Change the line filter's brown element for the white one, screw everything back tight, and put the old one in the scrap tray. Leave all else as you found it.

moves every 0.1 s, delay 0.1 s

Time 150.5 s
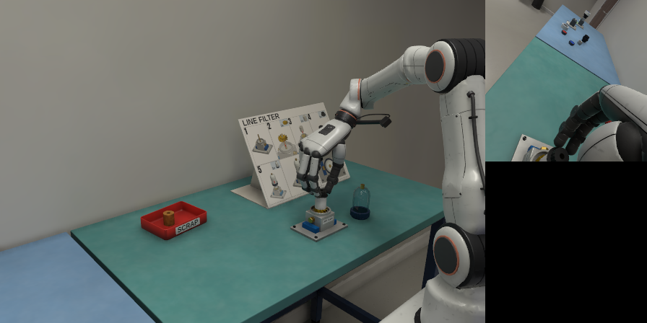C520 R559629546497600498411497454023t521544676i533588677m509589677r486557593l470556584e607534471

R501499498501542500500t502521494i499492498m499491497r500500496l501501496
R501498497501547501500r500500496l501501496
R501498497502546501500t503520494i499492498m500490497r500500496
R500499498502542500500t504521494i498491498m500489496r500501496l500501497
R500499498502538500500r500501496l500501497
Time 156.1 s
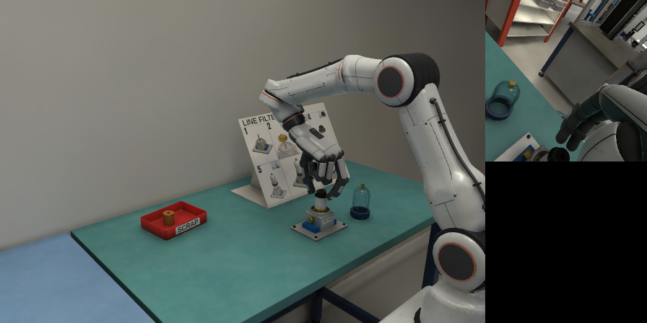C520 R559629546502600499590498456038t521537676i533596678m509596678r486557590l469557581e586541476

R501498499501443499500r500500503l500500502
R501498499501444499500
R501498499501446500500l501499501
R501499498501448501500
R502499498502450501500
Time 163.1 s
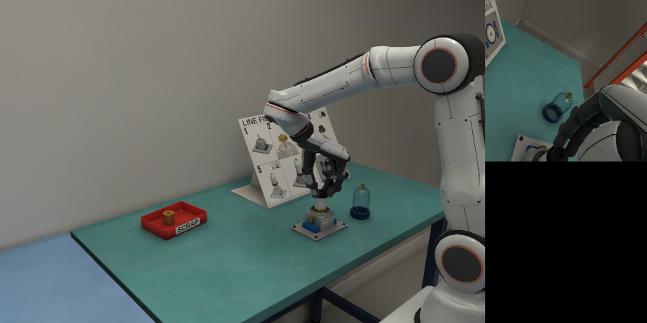C520 R559629545503600502596497529018t521547677i534586677m509586678r485561580l468559572e595532459

R501500502499555500500
R501499502499555501500
R502499501499549501500
R502499501499538501500
R502499500499532501500
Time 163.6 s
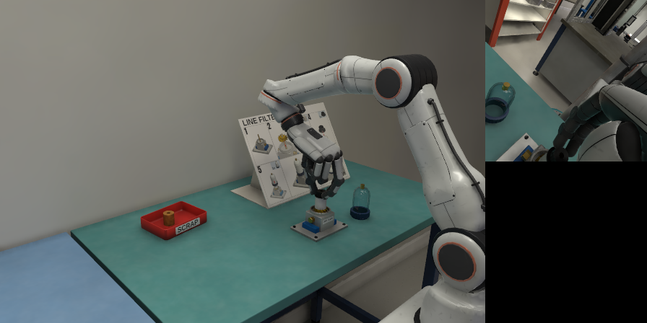C520 R558629545503600499577497436018t520547677i534585677m509586678r485561580l468559572e585543481

R502499500500531501500
R502499500500531501500t508524492i498491497
R502499500500530501500
R502499500500531501500
R502499499500531501500
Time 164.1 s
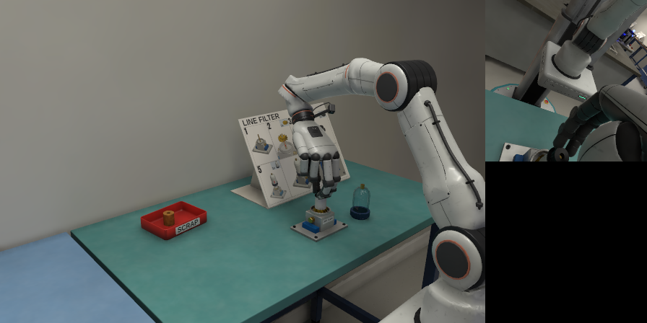C520 R559629546502600497529496404018t518547676i534585677m509587679r485561580l468559572e589546488

R502499499500531501500t511524492i497491497m499486493
R501499499501531501500
R503498499501523501500t513524493
R503498499501511501500t515525492i498489496
hold
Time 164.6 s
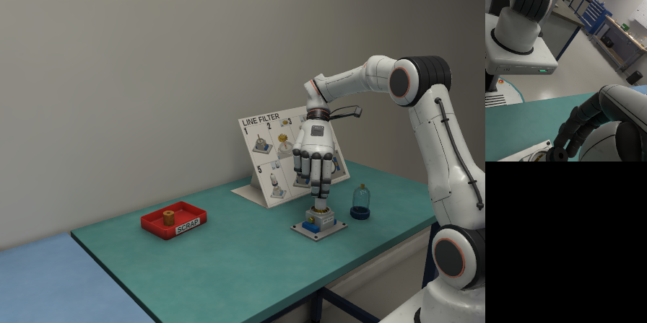C520 R558630546500600497478497403016t515548676i533585677m508585678r485561580l468559572e596544487

hold
R503498499500500500500t512518495i498492498m500491496
R503498499500499500500t504505499i499498499m500497499
R503498499500498500500t500499500i500501500m500501500
R503498499500498500500t500499500i500501500m500502500
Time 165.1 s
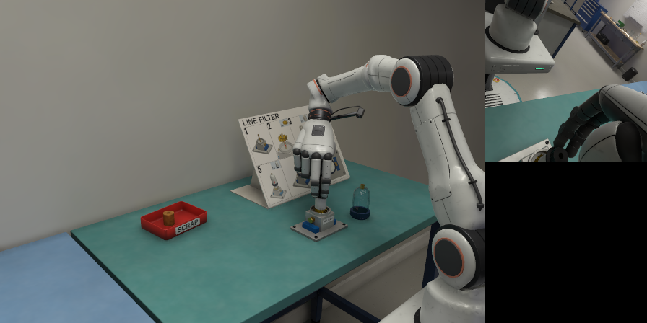C520 R558629546499600497477497403017t515547676i533586678m509585678r485561580l468559572e596543487

R502498500500498499500t501498500i500502500m500503500
R501498499501496499500t501498500i500503500m500503500
R500492499501486500500t503493500i500506500m500506500r500499502l500499502
R501485499500476500500t504489500i500512500m500511500r501497505l501498505
R501483500500471500500t505485500i500516500m500515500r500497509l502496506
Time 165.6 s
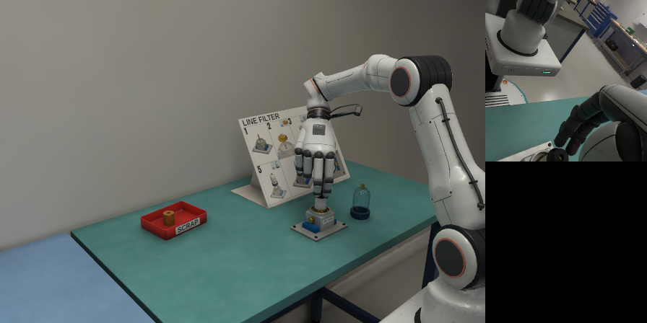C520 R559628546499600497488497401026t515543676i533590677m509590678r485561580l468559573e595544487

R503484501500469499500t504484500i500518500m500517500r500499506l502498507
R509488505500466499500i500511500r500500505l501500505
R517493509500463498500r500500503l500501504
R528497515500457498500r500500503l500500503
R535499519500452498500r500500503
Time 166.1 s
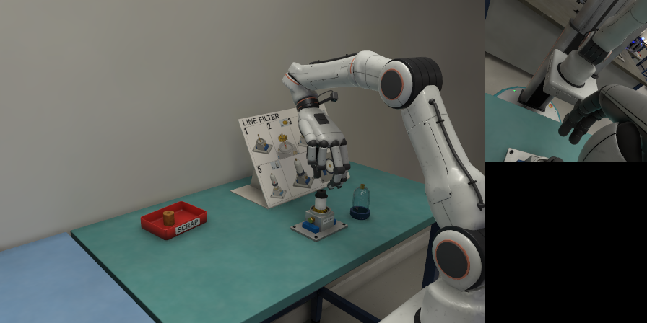C520 R563621548500600498547498412065t521523676i533610677m509610678r486558590l469556582e590544485

R538499520500450498500l501499502
R538499520501450498500r500499502
R536499520501452499500
R534499519501454499500r500499501
R530498516502460499500
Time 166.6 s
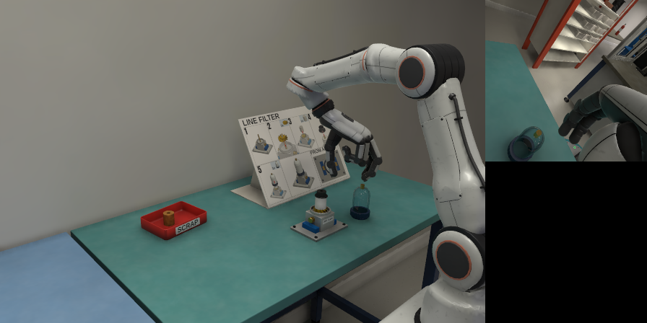C520 R582621559502600498599498483066t521523676i533610677m509610678r486558593l470555585e596536472

R524498512502469499500
R514498506502482499500
hold
R500499500
hold
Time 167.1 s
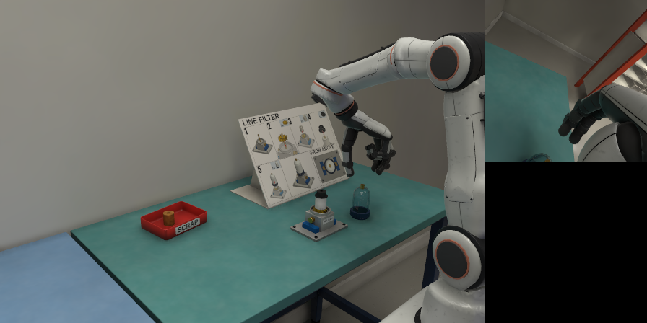C520 R592620565503600500595497530066t521523676i533610677m509610678r486557594l470555585e604531460

hold
hold
R502512500
R503525500
R503536500
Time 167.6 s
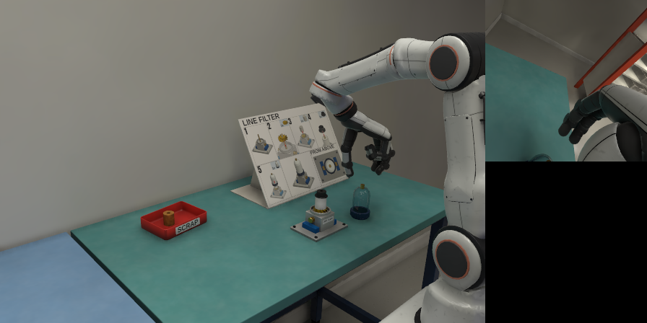C520 R592622565503600501595496530066t521523676i533610677m509610678r486557594l470555585e604531460

R502539500
R501536499
R500526499
R500518499
R501513499
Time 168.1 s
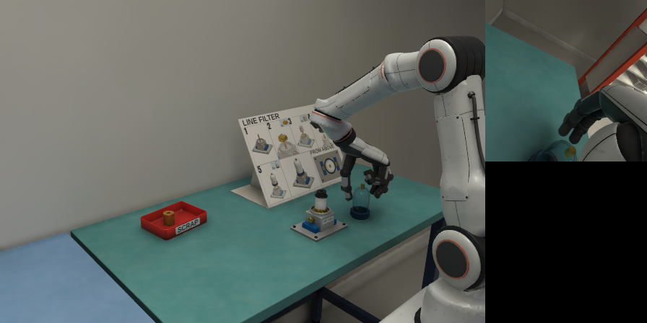C520 R593641565503600501595496530066t521523676i533610677m509610678r486557594l470555585e601533466

R501506499
hold
R500499500
hold
Rt501503500i500498500m500498500
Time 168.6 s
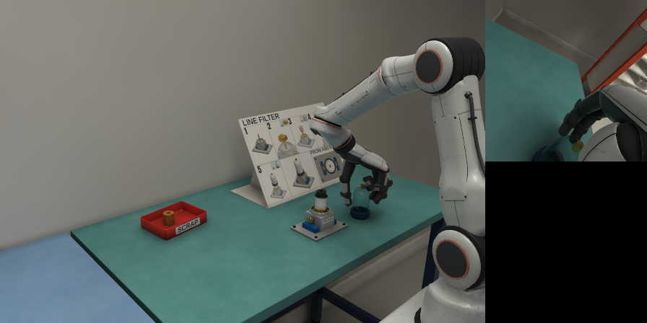C520 R593644565503600501595496530066t521523676i533610677m509610678r486557594l470555585e600533467

R500499499500498500500t501508500i500492500m500492500
R500499499500497500500t500512500i500489500m500488500
Rt500511500i500489500m500488500
Rt500509500i500491500m500495500
R500500500t500497500i500501500m501500500
